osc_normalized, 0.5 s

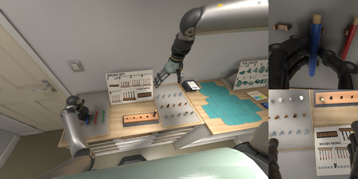R 494 -267 377, 0 0 -100, 0 100 0, 126, tips 0 -75 145, 23 74 147, 0 74 147, -23 74 147. L 514 331 35, 0 0 -100, 1 -100 0, 11, tips 0 16 145, 23 -12 146, 0 -13 146, -23 -13 146. Base. Head -8 48. Camera 133 -12 750, 66 -9 -75, -14 -99 0

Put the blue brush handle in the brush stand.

[0.000, 0.000, 0.000, 0.000, 0.000, 0.000, -1.00, 0.000, 0.000, 0.000, 0.000, 0.000, 0.000, 0.000, 0.000, 0.000, 0.000, 0.000, 0.000, 0.009, 0.004, 0.038, 0.005, -0.084, 0.002, 1.00, 0.000, 0.000, 0.000, 0.000, 0.000, 0.000, 0.000, 0.000, 0.000, 0.000, 0.000, 0.000, 0.000, 0.000, 0.000, 0.000, 0.000]
